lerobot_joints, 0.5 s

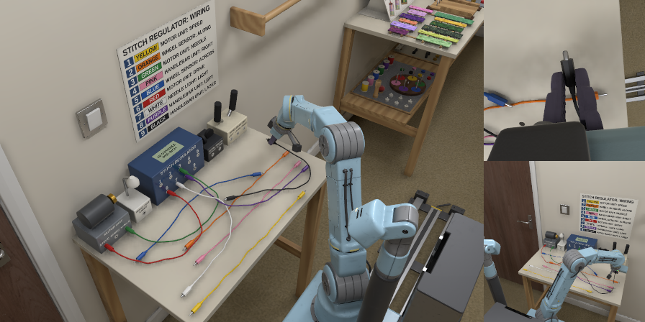R joints 43 20 6 95 2 54 -59, 519 -306 909, 40 -2 -92, -4 -100 0, 12. Torso joints 310. Base. Camera -134 749 1939, 44 -59 -67, -80 -59 -1
{"j1.pos": 42.9, "j2.pos": 20.5, "j3.pos": 5.9, "j4.pos": 95.0, "j5.pos": 1.9, "j6.pos": 53.8, "j7.pos": -58.8, "grip.pos": 16, "t1.pos": 310.0, "forward.pos": 0.0, "left.pos": 0.0, "turn_left.pos": 0.0}

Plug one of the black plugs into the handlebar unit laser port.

{"j1.pos": 35.9, "j2.pos": 30.5, "j3.pos": 5.3, "j4.pos": 82.2, "j5.pos": -1.8, "j6.pos": 55.2, "j7.pos": -53.3, "grip.pos": 0, "t1.pos": 310.1, "forward.pos": 0.0, "left.pos": -0.2, "turn_left.pos": 0.0}
